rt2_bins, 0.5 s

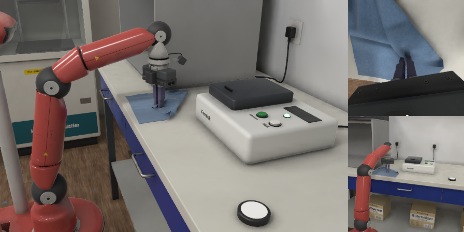R 439 -55 914, -1 1 -100, 42 -91 -1, 7. Camera 134 -1031 1315, 31 86 -40, 94 -34 0

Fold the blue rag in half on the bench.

0 130 126 137 126 125 139 244
